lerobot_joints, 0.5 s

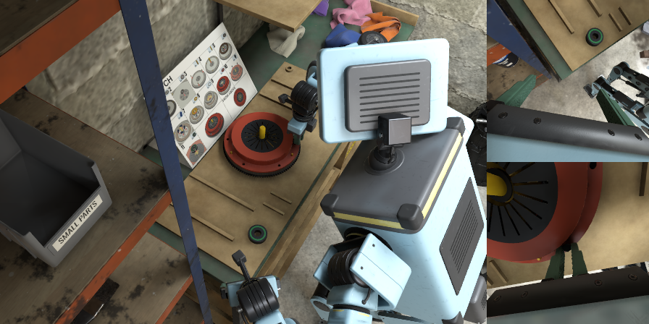R joints 133 38 -90 120 -80 92 -99, 429 -135 71, 0 0 -100, 1 -100 0, 14. L joints 149 115 -80 138 118 -93 -16, 288 398 154, 33 -35 -88, -72 -70 0, 110. Torso joints 305. Base. Camera 89 724 1237, 31 -48 -82, -84 -55 0
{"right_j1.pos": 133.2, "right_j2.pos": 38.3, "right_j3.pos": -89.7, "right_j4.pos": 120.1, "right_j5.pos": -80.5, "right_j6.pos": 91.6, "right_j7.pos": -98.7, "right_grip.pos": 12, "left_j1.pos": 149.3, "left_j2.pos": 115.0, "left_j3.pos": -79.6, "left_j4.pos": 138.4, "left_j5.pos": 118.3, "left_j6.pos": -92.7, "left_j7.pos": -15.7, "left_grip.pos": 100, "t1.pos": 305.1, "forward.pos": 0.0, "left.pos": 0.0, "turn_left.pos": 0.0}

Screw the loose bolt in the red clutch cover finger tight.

{"right_j1.pos": 132.8, "right_j2.pos": 38.4, "right_j3.pos": -89.3, "right_j4.pos": 120.1, "right_j5.pos": -80.7, "right_j6.pos": 91.9, "right_j7.pos": -103.2, "right_grip.pos": 26, "left_j1.pos": 149.3, "left_j2.pos": 115.0, "left_j3.pos": -79.6, "left_j4.pos": 138.4, "left_j5.pos": 118.3, "left_j6.pos": -92.7, "left_j7.pos": -15.7, "left_grip.pos": 100, "t1.pos": 305.1, "forward.pos": 0.0, "left.pos": 0.1, "turn_left.pos": 0.0}
